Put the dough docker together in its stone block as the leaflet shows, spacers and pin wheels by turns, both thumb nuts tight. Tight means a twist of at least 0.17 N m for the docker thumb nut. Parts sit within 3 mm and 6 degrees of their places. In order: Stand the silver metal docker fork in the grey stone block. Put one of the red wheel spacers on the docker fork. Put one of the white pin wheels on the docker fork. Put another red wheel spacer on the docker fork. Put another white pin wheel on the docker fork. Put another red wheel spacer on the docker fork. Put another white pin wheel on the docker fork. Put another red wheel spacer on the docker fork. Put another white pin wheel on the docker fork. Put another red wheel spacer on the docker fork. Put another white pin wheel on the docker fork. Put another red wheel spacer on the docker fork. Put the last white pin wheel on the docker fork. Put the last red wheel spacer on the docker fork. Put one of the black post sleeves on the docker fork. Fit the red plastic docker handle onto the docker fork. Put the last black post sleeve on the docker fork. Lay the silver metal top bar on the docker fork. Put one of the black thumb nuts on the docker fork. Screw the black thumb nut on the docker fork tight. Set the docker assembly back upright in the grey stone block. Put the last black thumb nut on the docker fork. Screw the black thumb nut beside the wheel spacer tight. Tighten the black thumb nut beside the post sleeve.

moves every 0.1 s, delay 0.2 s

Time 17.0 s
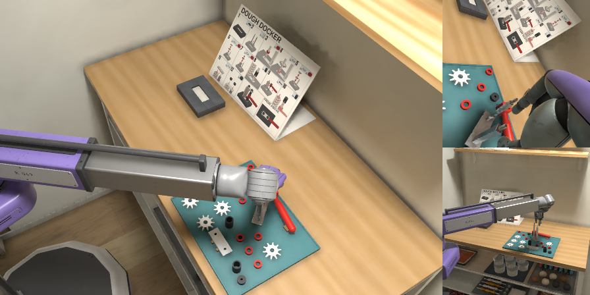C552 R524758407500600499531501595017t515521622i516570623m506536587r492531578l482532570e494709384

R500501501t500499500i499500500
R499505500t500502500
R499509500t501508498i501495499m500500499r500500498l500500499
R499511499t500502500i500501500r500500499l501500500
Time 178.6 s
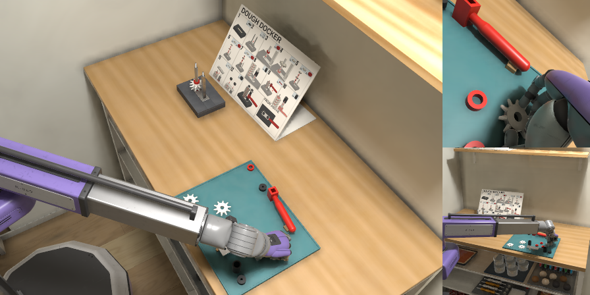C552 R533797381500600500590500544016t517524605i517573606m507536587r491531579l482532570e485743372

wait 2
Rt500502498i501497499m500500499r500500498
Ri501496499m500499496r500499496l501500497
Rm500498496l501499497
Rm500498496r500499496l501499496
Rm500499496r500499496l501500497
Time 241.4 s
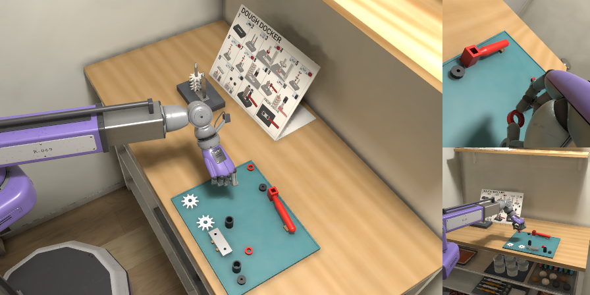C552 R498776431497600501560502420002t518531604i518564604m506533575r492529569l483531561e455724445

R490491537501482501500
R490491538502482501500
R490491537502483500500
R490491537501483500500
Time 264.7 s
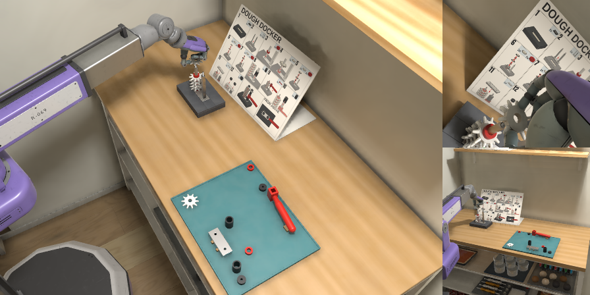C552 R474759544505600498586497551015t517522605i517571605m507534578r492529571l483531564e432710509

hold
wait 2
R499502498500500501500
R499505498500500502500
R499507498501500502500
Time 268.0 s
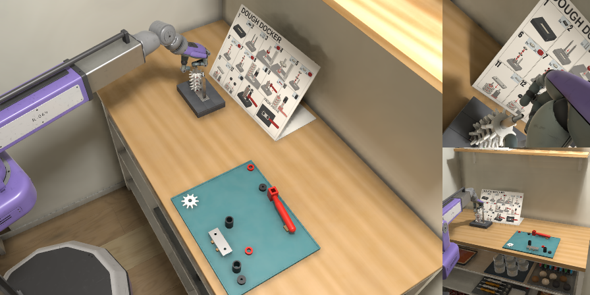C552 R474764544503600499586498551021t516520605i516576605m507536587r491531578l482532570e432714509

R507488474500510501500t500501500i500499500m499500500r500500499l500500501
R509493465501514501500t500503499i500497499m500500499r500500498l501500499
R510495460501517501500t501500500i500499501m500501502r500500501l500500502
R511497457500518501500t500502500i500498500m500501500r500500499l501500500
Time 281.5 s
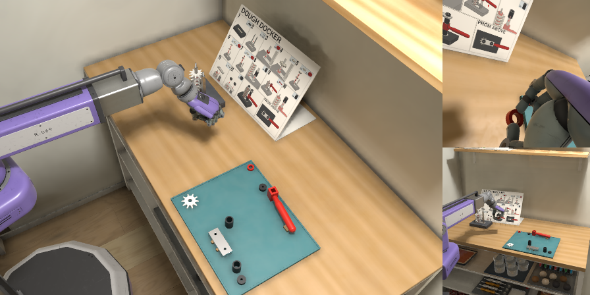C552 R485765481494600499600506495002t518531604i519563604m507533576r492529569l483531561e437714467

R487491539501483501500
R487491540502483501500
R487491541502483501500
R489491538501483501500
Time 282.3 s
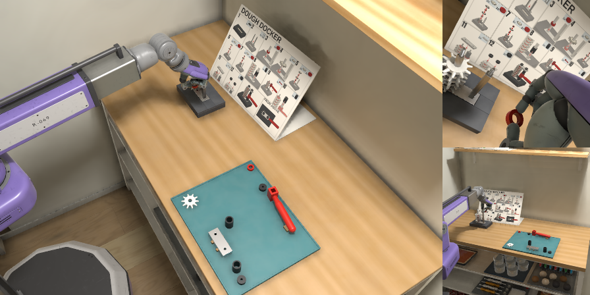C552 R474758514493600497590507543002t518531604i519563604m507533576r492529569l483531561e434708485

R500498529
R501498530
R502498530
R503498529
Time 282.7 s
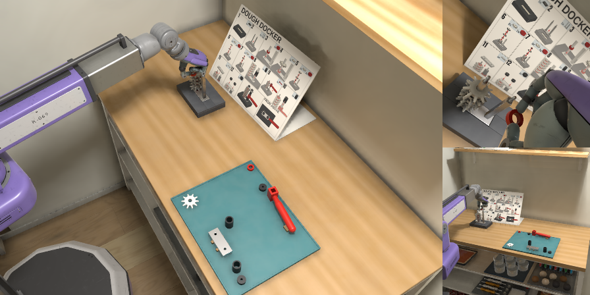C552 R473757527493600497586507550002t518531604i519563604m507533576r492529569l483531561e435707495

R503499527501500500500
R502501521
R501503515
R500505508
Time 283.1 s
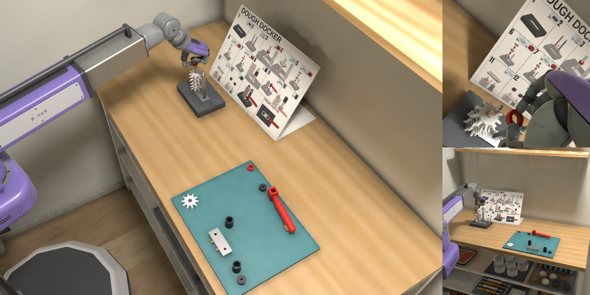C552 R474757539493600497586507550002t518531604i519563604m507533576r492529569l483531561e436707506

R500505503
R500503499
hold
hold
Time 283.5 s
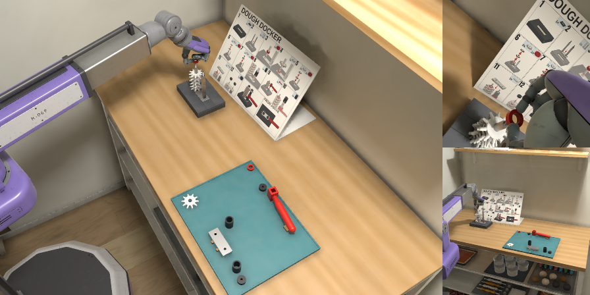C552 R474759544493600497586507550002t518531604i519563604m507533576r492529569l483531561e437709510

R499499499
hold
hold
hold
R500498498
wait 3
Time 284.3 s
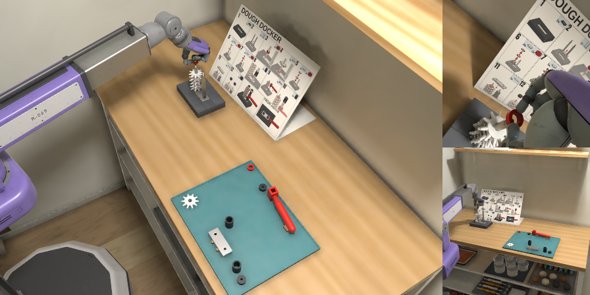C552 R474760544493600498586507550002t518531604i519563604m507533576r492529569l483531561e437709510

R500500499498500500500
R500502498496500500500t499502498i500497499m500500499
R500503499496500500500
R500505499
R500506499499500499500
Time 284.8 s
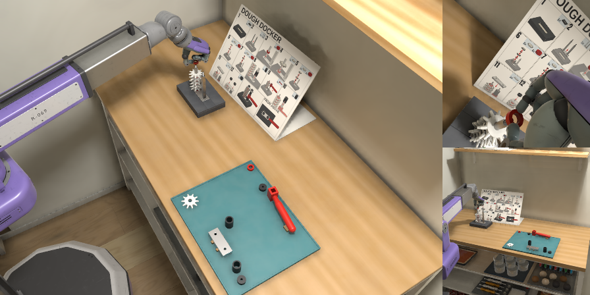C552 R474760543493600495586508550002t518531604i519563604m507533576r492529569l483531561e437709511

R500507498
R500507499
R500506499
R500505500
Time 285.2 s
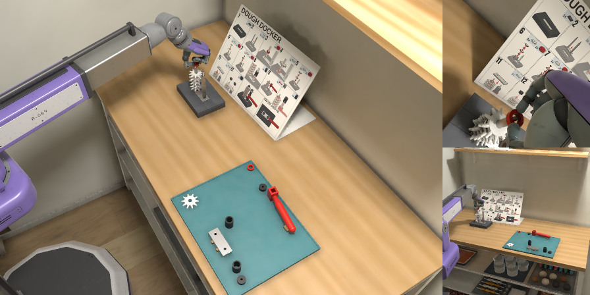C552 R474763543494600493586509550002t518531604i518563605m507533575r492529569l483531561e437711512

R500504499
R499504499
R499504498
hold
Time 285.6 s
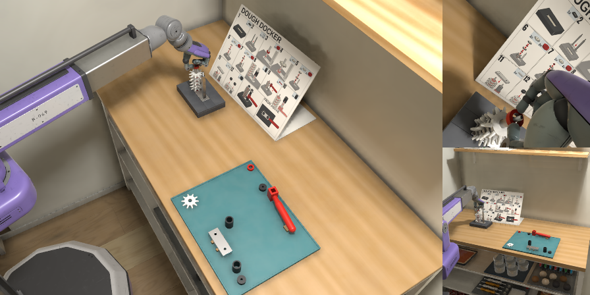C552 R474765544494600493586509550002t518531604i518563605m507533575r492529569l483531561e437713512

hold
hold
Rt500501499
Ri500499500r500500499
Rt500499500i500501500r500501500l499500500
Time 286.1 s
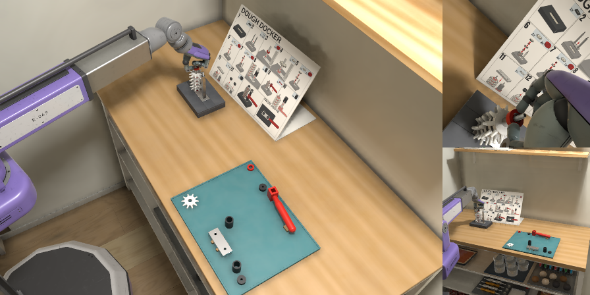C552 R474767543494600493586509550002t518531604i518563605m507533575r492529569l483531561e437715512

R500499499r499500500l499500500
Rt500498500i500501500r500500499l501500500
Ri500501500r500499500l501500500
Rt500496501i500503500
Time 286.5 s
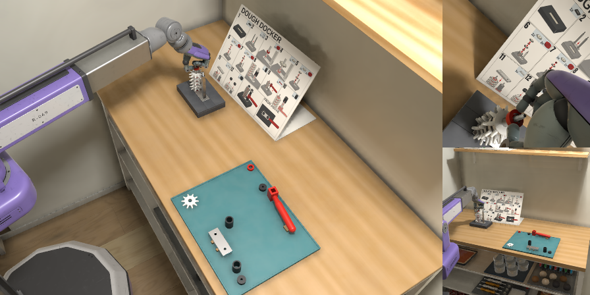C552 R474767543494600493586509550004t518530604i518565605m507533575r491529570l482531561e437715512

Rt499494500i499507500m500501503r500500503l500500502
Rt499494501i499507500m500502507r500502504l499501504
Rt499497500m500502508r500502505l499501507
Rm500502507r500502505l499501507
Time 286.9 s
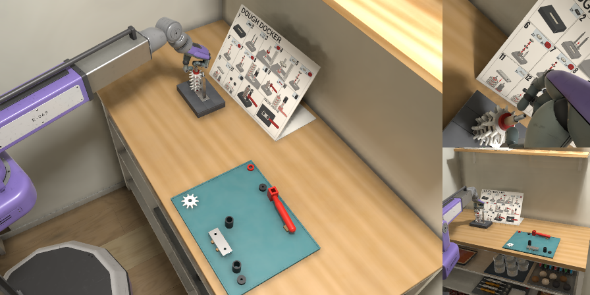C552 R474767543494600493586509550011t517525604i518570605m507533577r492529571l483531561e437715512

Rm500502505
Rr500500502
Rr500500501l500500502
hold
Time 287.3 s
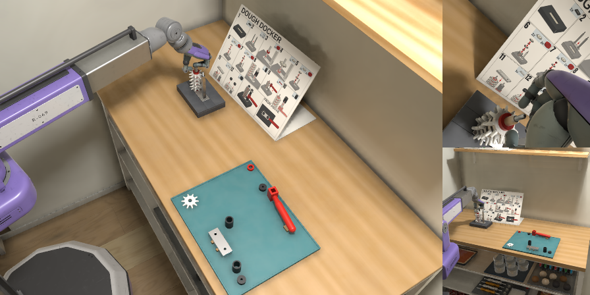C552 R474767543494600493586509550016t517523605i517573605m507536586r492531577l482532569e437715512

hold
R500491499t500497501i500503500
R500482499t499495502i499506500
R500476498
R499476495
R499480484501499499500t500499500
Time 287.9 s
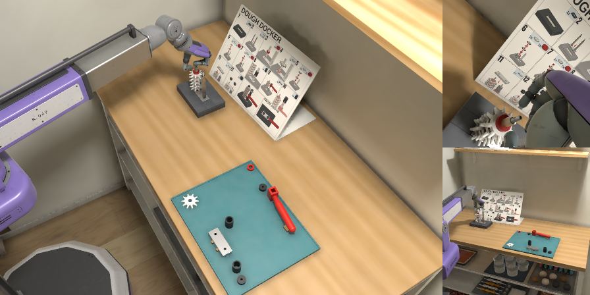C552 R474764543494600493586509550020t517520606i517576605m507536586r492531578l482532570e437712512

R499488473502498498500
R499493462503497498500
R498496457504496497500
R498498454504496497500
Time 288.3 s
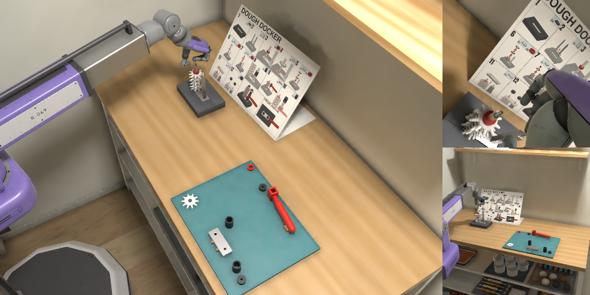C552 R474756538496600494586507551024t516518606i516579605m507536586r492531578l482532570e436706506

R498501454503496497500
R498505455502496499500
R499508456501495500500
R499510456500495500500
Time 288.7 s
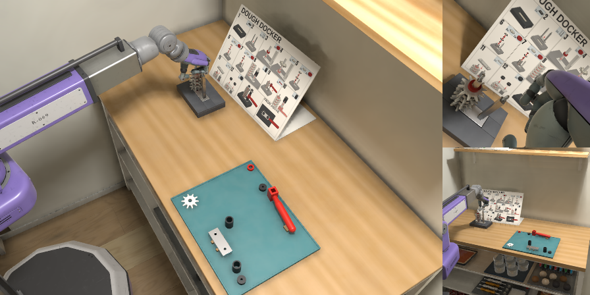C552 R474756521500600499583501556025t516518606i516579605m507536586r492531578l482532570e433707487

R498510456499495500500
R497511456499495500500
R497511457500495500500
R497510456500495500500
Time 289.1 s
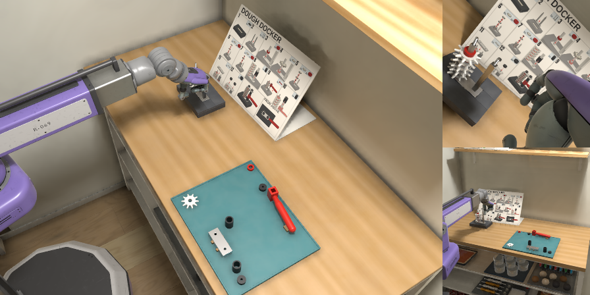C552 R474760503500600500579500562025t516518606i516579605m507536586r492531578l482532570e432711470

R498509455500495501500
R499509456499495501500
R500510457499496500500
R499511456500496500500
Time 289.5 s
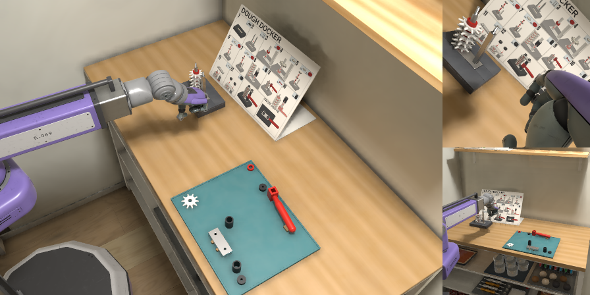C552 R473764485500600500574500567025t516518606i516579605m507536586r492531578l482532570e432715453

R498511456500495500500
R499511456500495500500
R500511458499495500500
R499511457499495501500
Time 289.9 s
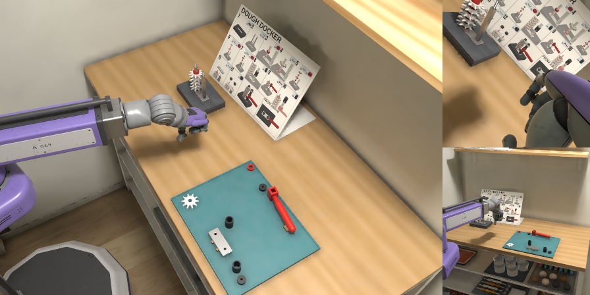C552 R473769467500600500569500572025t516518606i516579605m507536586r492531578l482532570e432718438

R498511457499495501500
R498511457500495500500
R499511457500495500500
R499511458499495500500
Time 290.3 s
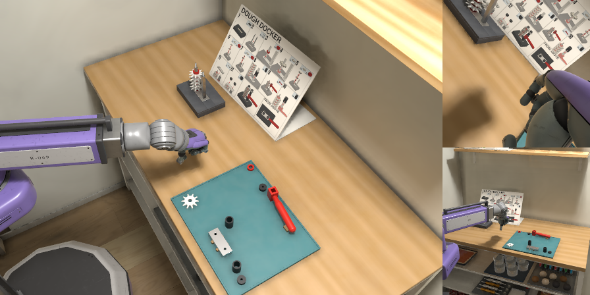C552 R473773450500600500564500577025t516518606i516579605m507536586r492531578l482532570e433722423

R499511461499496500500
R498513468
R498517475
R499519481
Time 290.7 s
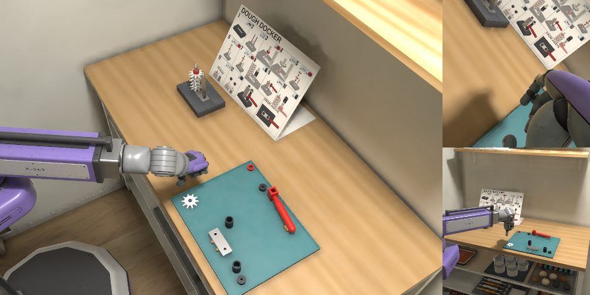C552 R473778433500600500559500581025t516518606i516579605m507536586r492531578l482532570e435726409

R499520484
R499519489
R499517494
R499516498
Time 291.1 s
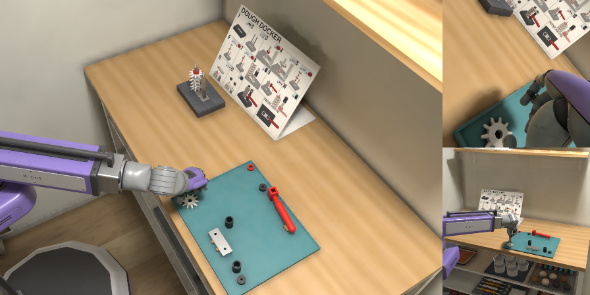C552 R473786424500600500558500581025t516518606i516579605m507536586r492531578l482532570e435732402

R500514499
R500508500
hold
hold
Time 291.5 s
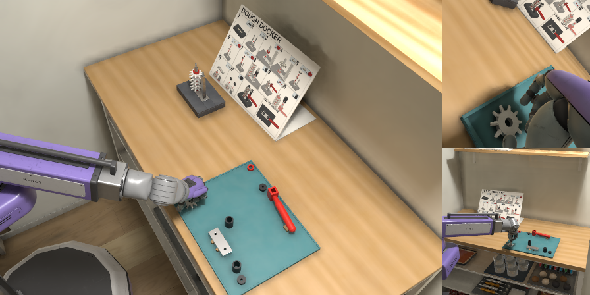C552 R473793423500600500558500581025t516518606i516579605m507536586r492531578l482532570e435738400

R499500500
hold
R499501500
R499503500
R499505500
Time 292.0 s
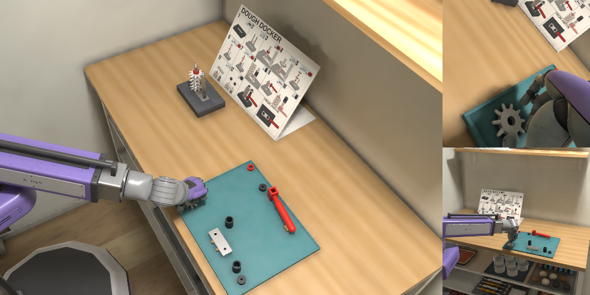C552 R473794423500600500558500581025t516518606i516579605m507536586r492531578l482532570e435738400

R500506500
R500507500
R500507500
R500505500
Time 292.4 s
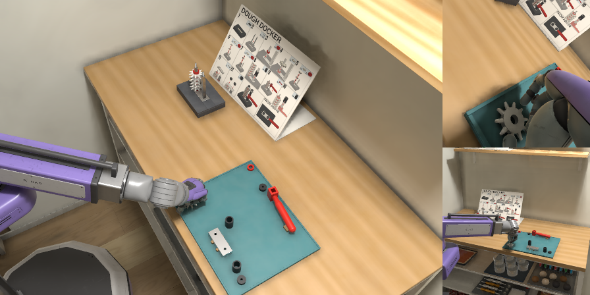C552 R473795423500600500558500581025t516518606i516579605m507536586r492531578l482532570e435740400

R500502500
hold
hold
Rt501503499i501496500
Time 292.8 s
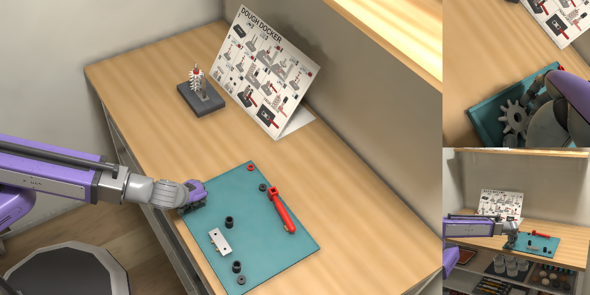C552 R472797423500600499558500581024t516518606i516579605m507536586r492531578l482532570e435741400

Rt501504498i501495500
Rt501504498
R499501500500499500500t500504499i500495500
Rt500505499
Ri500495501
R500501499i501495500
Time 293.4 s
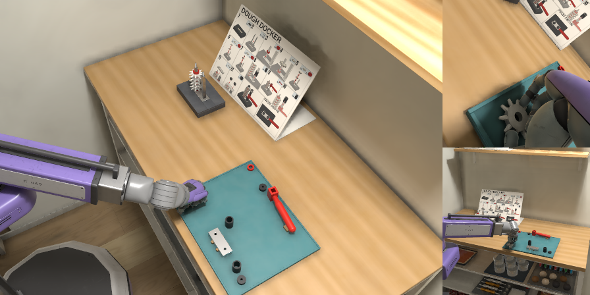C552 R473797423500600500558500581018t517522604i517575605m507536586r492531578l482532570e435741400

hold
Ri501495500
hold
hold
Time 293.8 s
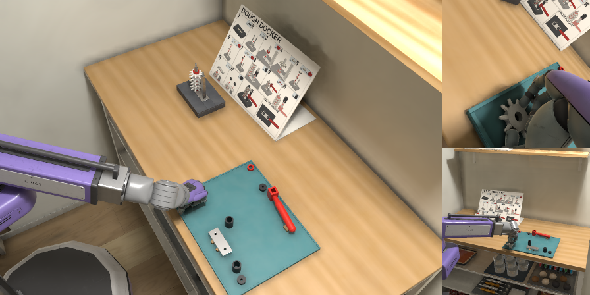C552 R473797423500600500558500582016t517524604i517574605m507536586r492531578l482532570e435741400

Rt500499500i500494500
Rt500501500i500497499r500500499l501500500
Rt500502499m500498497r500499496l501500498
Rt501504499i501497499m500498496l501499496
Rm500498496r500499496
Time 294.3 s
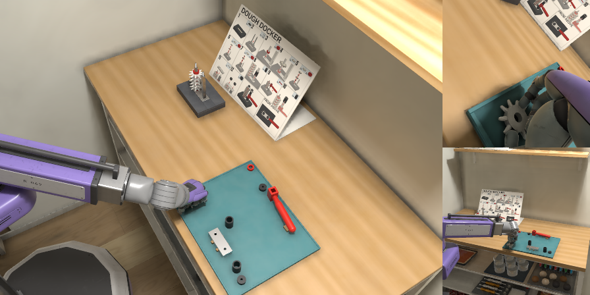C552 R473797423500600500558500582017t517522605i517572606m507536586r492531578l482532570e435741400

Rm500499496r500499496l501500497
hold
Rt500503499m500499497r500500497
hold
hold
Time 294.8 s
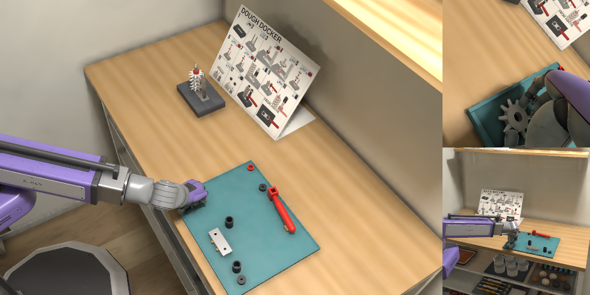C552 R473797423500600500558500582015t517523604i517573605m507534580r492530572l483531564e435741400

R500497500
R500493500
R500490501
R500488502
R499485504
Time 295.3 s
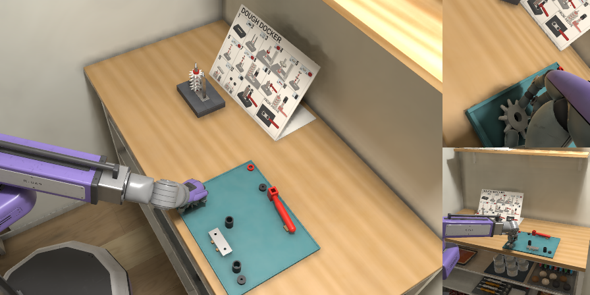C552 R473796423500600500558500582015t517523604i517573606m507533579r492530572l483531564e435740400

R499482506
R500480508
R500480510
R500483514500501500500
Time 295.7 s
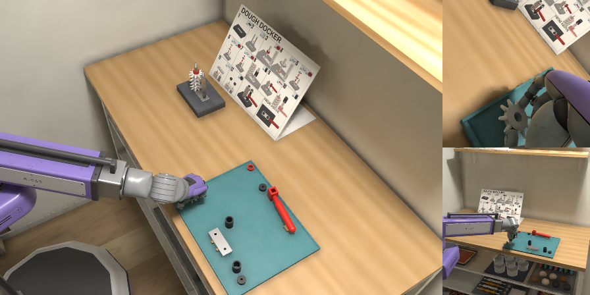C552 R473790424500600500558500582015t517523604i517573606m507533579r492530572l483531564e435736402

R500487519500503500500
R501489526500504500500
R500489531500504499500
R499490533500504499500
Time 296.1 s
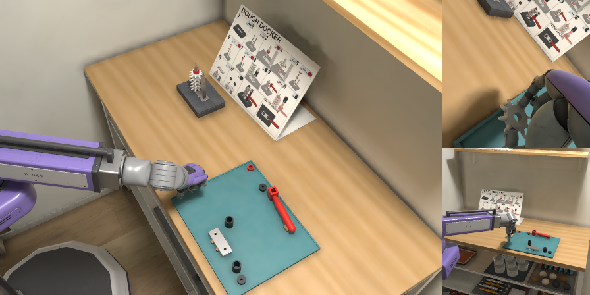C552 R473784430500600499559501581015t517523604i517573606m507533579r492530572l483531564e434730406

R499489534501504499500
R500489534501505499500
R500489533500505499500
R499489533500504499500
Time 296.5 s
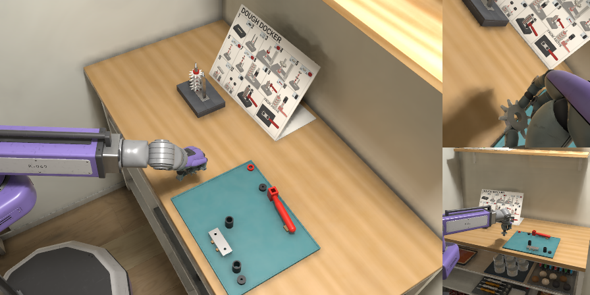C552 R473779443501600499564500577015t517523604i517573606m507533579r492530572l483531564e432727418

R500488533501504499500
R500489534501504499500
R500490535500505500500
R501490534500505500500
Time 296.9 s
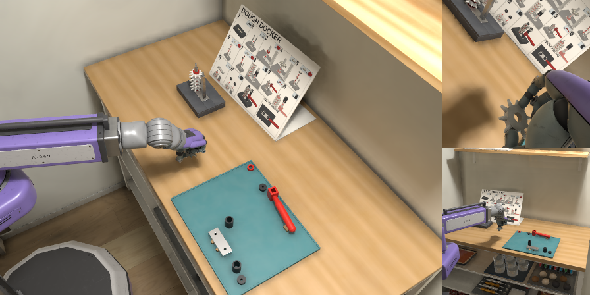C552 R472775456502600499569500573015t517523604i517573606m507533579r492530572l483531564e430723429

R501489534501505499500
R501488534501504499500
R500489534500504499500
R500489534500504499500
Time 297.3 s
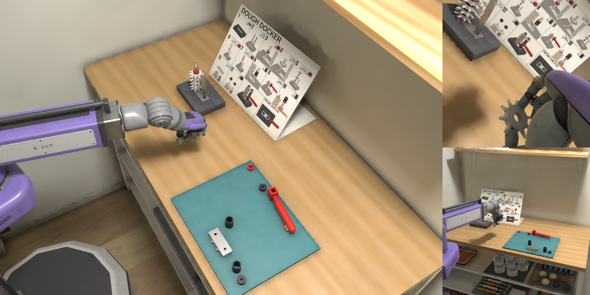C552 R473771471502600499573499568015t517523604i517573606m507533579r492530572l483531564e430720442

R500489533500505499500
R499489533501505499500
R499489534501504499500
R499489534500504499500
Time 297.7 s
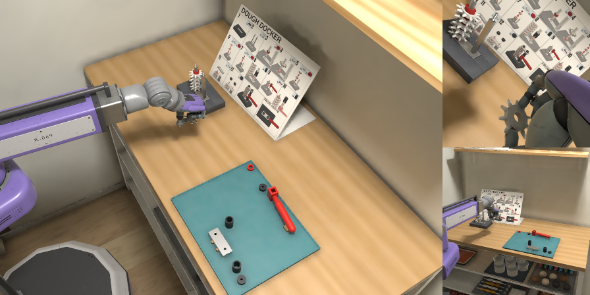C552 R473767485503600498578499563015t517523604i517572606m507533579r492530572l483531564e429717454

R500489534500504499500
R499489534500504499500
R499490535501505499500
R499490534501505500500
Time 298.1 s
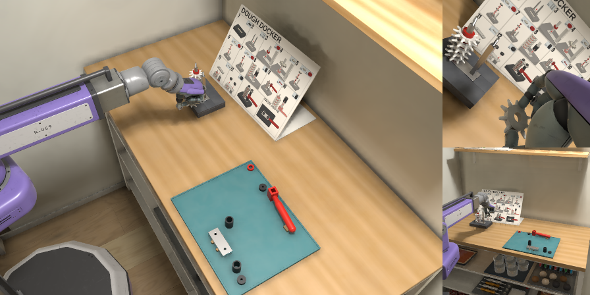C552 R472762499504600498581498558015t517523604i517572606m507533579r492530572l483531564e428713467

R500490533500504500500
R501491531500503499500
R501493529501502499500
R501497526
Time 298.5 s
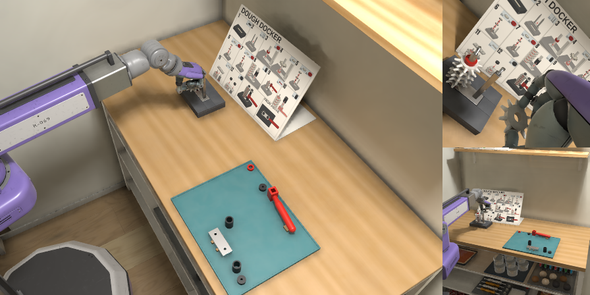C552 R472758513504600498585498553015t517523604i517572606m507533579r492530572l483531564e428710481

R502499526500501500500
R502500525
R502499526
R502499525
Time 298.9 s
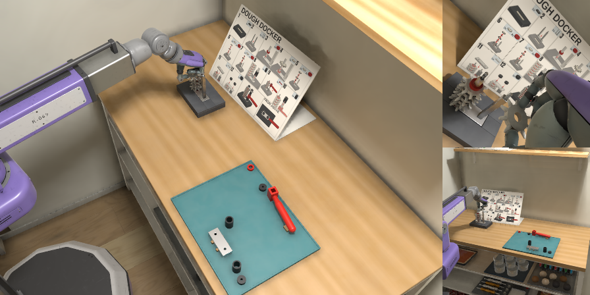C552 R472757524505600498586497551015t517523604i517572606m507533579r492530572l483531564e429709492

R502499525
R502499524
R502499521
R501500517
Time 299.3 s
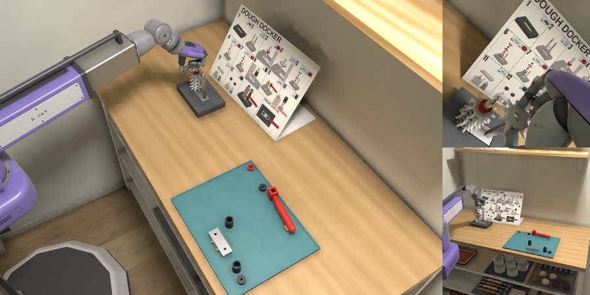C552 R473757535505600498586497550015t517523604i517572606m507533579r492530572l483531564e430709502

R501502511
R500504505
R500505502
R500504500
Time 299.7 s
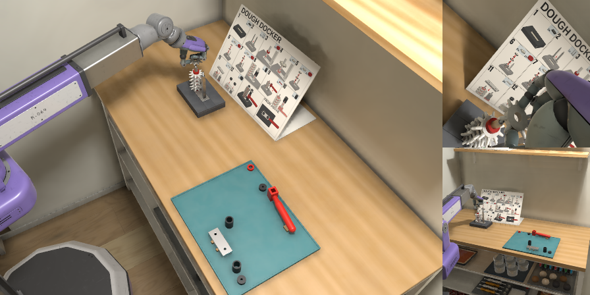C552 R474758543505600498586497550015t517523604i517572606m507533579r492530572l483531564e431709509

hold
hold
hold
R499501498
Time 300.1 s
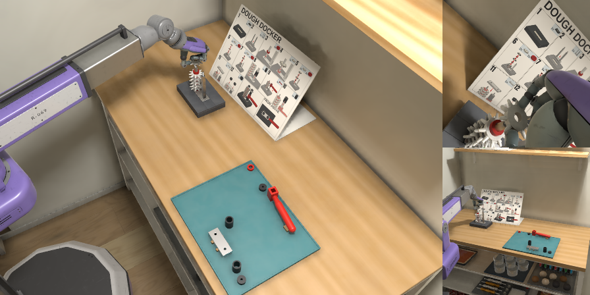C552 R474760544505600498586497550015t517523604i517572606m507533579r492530572l483531564e431711509

R499504497
R499507498
R500508498
R500508499
R500506499
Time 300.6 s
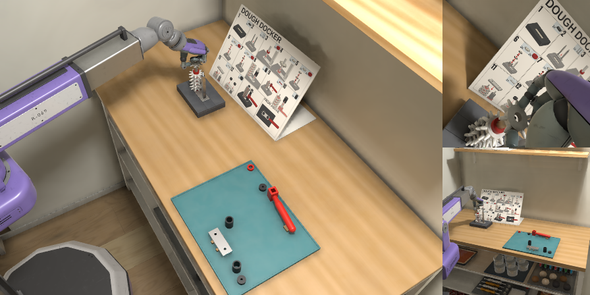C552 R474761543505600498586497550015t517523604i517572606m507533579r492530572l483531564e431713509

R499505500
R499504499
R500504499
R500504498
